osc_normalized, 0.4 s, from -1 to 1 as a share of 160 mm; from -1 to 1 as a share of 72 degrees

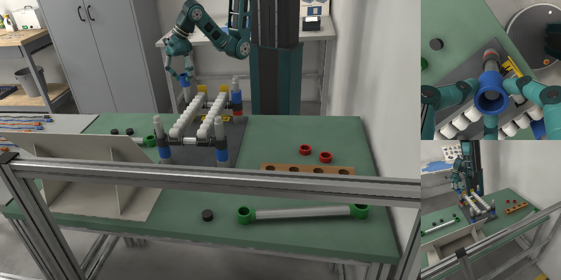R 376 -76 206, 0 0 -100, -80 60 0, 33, tips 0 -24 152, 22 13 152, -22 13 152. Base. Camera 1109 865 664, -55 -63 -54, -70 71 -11

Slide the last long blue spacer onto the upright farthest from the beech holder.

[0.002, 0.000, -0.295, 0.000, 0.000, 0.000, 0.75, 0.000, 0.000, 0.000, 0.000, 0.000, 0.000, 0.000, 0.000, 0.000, 0.000, 0.000, 0.000]
